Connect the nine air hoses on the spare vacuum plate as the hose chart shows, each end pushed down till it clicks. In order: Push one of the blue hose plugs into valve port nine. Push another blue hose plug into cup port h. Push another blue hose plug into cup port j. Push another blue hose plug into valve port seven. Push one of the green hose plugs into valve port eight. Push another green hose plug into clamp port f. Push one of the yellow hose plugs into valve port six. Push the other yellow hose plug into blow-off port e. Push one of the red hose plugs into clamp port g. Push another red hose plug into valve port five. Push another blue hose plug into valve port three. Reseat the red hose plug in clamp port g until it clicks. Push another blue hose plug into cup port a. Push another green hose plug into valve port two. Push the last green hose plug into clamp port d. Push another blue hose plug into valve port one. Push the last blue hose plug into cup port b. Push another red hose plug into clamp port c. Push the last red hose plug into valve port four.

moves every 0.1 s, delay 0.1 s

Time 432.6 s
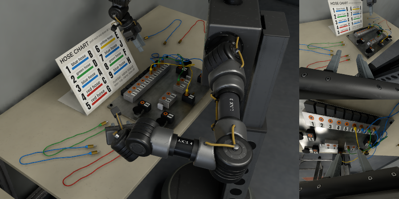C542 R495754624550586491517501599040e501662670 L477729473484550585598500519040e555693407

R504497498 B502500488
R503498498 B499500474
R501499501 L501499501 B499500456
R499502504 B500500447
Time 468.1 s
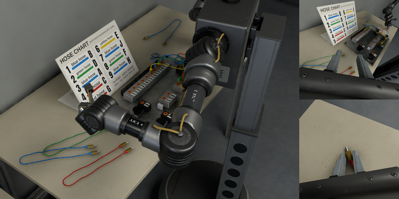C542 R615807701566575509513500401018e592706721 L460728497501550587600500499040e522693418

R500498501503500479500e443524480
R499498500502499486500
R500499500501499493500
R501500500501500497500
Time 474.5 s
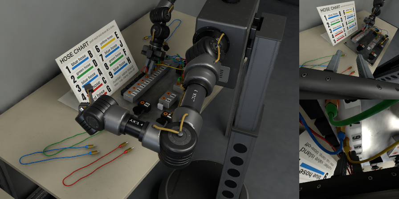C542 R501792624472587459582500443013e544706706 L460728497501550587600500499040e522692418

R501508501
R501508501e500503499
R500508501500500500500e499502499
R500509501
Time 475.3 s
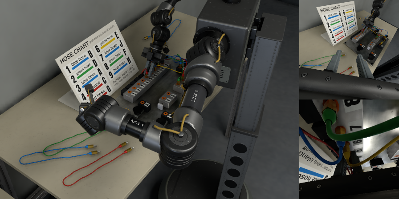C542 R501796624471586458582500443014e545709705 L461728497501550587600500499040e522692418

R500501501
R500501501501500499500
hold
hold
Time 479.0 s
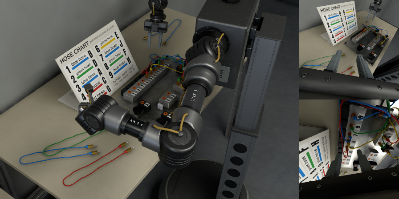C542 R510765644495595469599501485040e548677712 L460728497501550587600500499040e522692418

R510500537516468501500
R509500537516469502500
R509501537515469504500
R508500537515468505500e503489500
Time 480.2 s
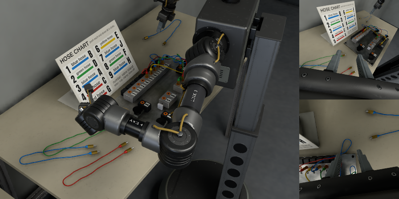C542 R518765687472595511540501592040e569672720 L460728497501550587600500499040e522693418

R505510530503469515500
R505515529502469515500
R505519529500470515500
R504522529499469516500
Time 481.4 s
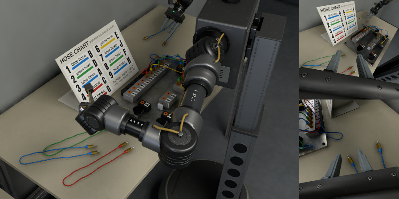C542 R526788719447563444428500569040e599695724 L460728497501550587600500499040e522693418

R508515517492480505500
R507512513494484504500
R505509510495488503500
R503505505
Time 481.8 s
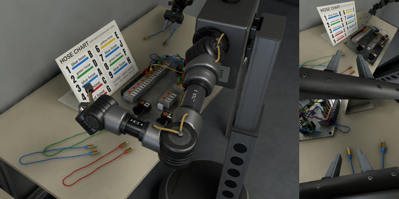C542 R530795726462552423410500544040e581714718 L460728497501550587600500499040e522693418

R501502500498498500500
R500499500
hold
hold
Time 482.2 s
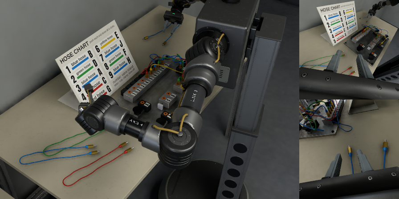C542 R530796727465549420409500540040e575724713 L460728497501550587600500499040e522693418

hold
hold
R499501498500500500488
R498504494
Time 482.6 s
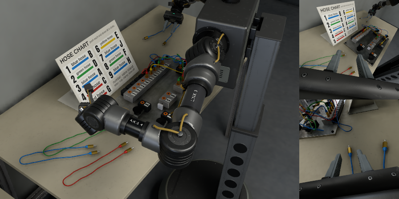C542 R530796727465549420409500541040e575724713 L460728497501550587600500499040e522693418

R496507490
R495510486
R494513483
R493516482
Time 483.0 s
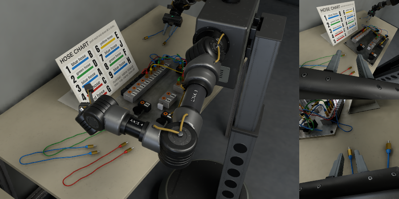C542 R528799723465549420408500540028e576722713 L460728497501550587600500499040e522693418

R493517483501500500500
R494516486
R497513491
R498509495
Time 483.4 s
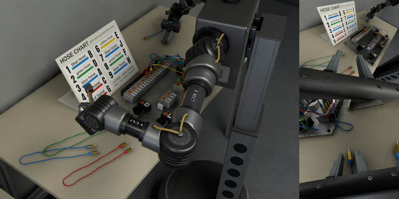C542 R526805716465550421408500540028e576724713 L460728497501550587600500499040e522693418

R499505498
hold
hold
R500501500500500500472
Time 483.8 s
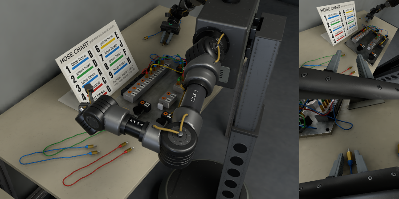C542 R525807716465550421409500540028e575726711 L460728497501550587600500499040e522693418

hold
hold
hold
hold
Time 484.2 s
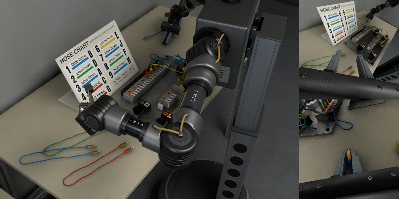C542 R526807716465550421409500540014e575727711 L460728497501550587600500499040e522693418

hold
hold
hold
R499492500501501500500
R497483498502502499500
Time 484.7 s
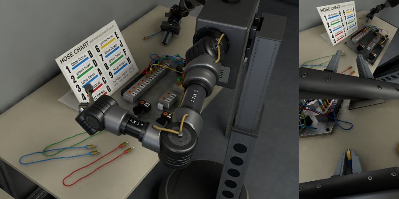C542 R526807716465550421408500540013e575727711 L460728497501550587600500499040e522693418

R496474494503505498500 L500500500
R494469488505508497500
R493466483506512496500
R490464477508516495500e540445516
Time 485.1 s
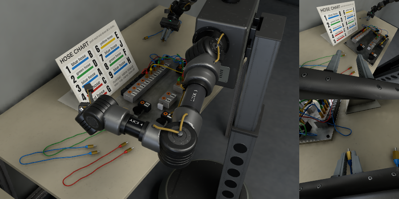C542 R524799713461554425411500546013e581710719 L460728497501550587600500499040e522693418

R488463473510518493500e548459510
R487459468512520490500
R485454464512523487500
R484454460512526486500
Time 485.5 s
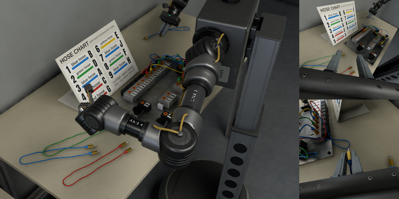C542 R519784703451567444425501566013e599692724 L460728497501550587600500499040e522693418

R484457459511527485500
R484465459510527484500
R484475459509527483500
R485485459507527481500
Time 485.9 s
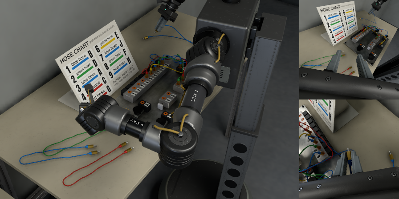C542 R513768687451583473454501589013e601684724 L461728497501550587600500499040e522693418

R485492458506528481500e396472484
R485497457504528480500e388470470
R486498456503528480500e393470458
R488498454500528480500e406474449
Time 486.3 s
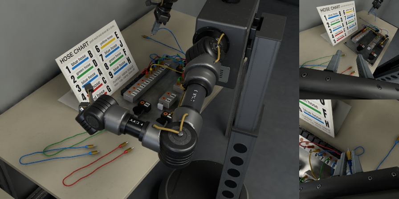C542 R508763672468594496490501599013e565675719 L460728497501550587600500499040e522693418

R489499453498528480500e423478448
R489499453496528480500e439486451
R489499452494528481500e452496457
R488499451492528482500
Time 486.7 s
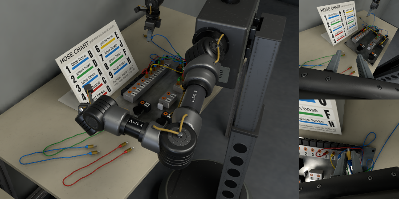C542 R503762654494600502528500596013e534666700 L460728497501550587600500499040e522693418

R488499451490528483500
R486499450488528484500
R486500449487528485500
R485501449486528487500
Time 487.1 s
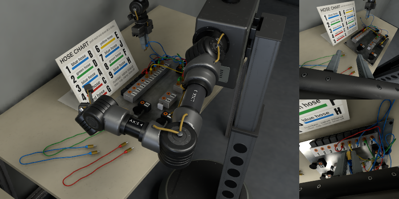C542 R498762634516598488562500579013e521670688 L460728497501550587600500499040e522692418

R485503451486527488500
R487512458487523491500
R490525468489518494500
R493540480492511497500
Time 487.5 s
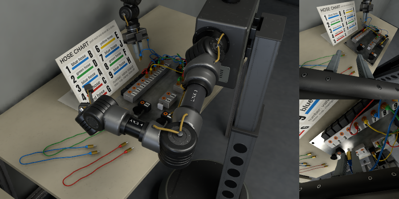C542 R492764615523590463585499552013e517681683 L460728497501550587600500499040e522692418

R496551490496506499500
R499550497
R500539500
R501523501
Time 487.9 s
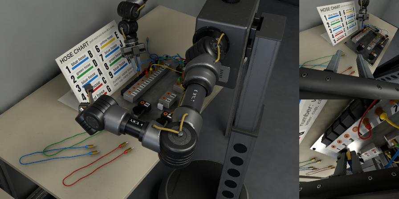C542 R490781609522586455591500542013e517697681 L460728497501550587600500499040e522692418

R501510501
hold
hold
R500500500
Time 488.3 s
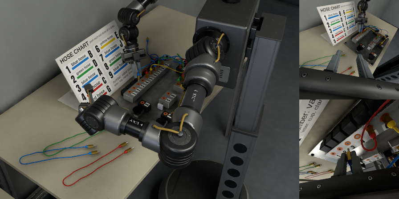C542 R490787610521587455591500542013e517701680 L460728497501550587600500499040e522692418

hold
R500502500
R501504501
R501506501
R500506500
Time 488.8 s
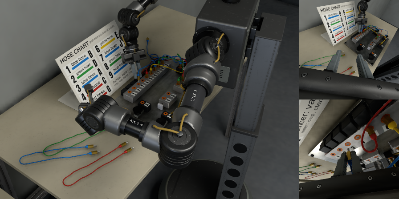C542 R490788610521587455590500543013e517701680 L460728497501550587600500499040e522692418

R500506500
R500506500
R500506501
R500506500
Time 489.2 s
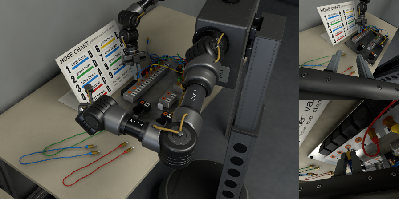C542 R490791610521587455591500542013e517703679 L460728497501550587600500499040e522692418

R500506500
R500506500
R500506501
R500507501500500500500
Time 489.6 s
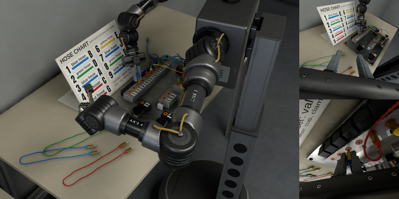C542 R490792609521587455590500543013e517704678 L460728497501550587600500499040e522692418

R500509501
R500511501
R500509501
R500510500
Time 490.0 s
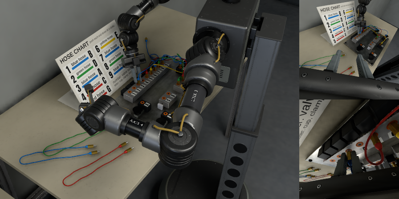C542 R490794610522586454590500543013e517705678 L460728497501550587600500499040e522692418

R500511500
R500512500
R500509501
hold
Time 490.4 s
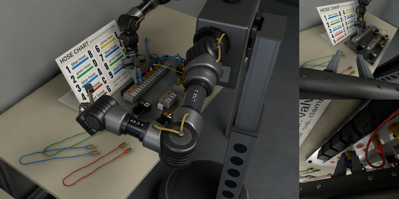C542 R490795609522586454590500543013e517706677 L461728497501550587600500499040e522692418

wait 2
R500507501
R500504501
R500501501
R500499501
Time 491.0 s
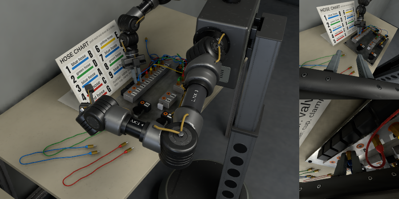C542 R490795609522586454590500543013e517706677 L461728497501550587600500499040e522692418

R500498501
hold
hold
R501500500
hold
